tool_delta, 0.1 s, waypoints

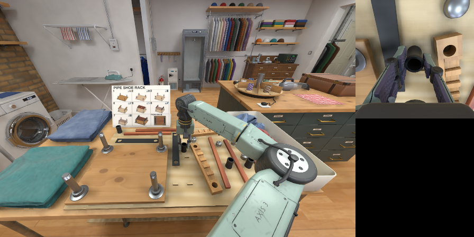R 34 456 468, 0 100 0, 100 0 0, 29. Base. Camera 511, 0 52 85, 100 0 0

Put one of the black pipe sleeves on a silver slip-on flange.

R500500500500500500472 B500500500
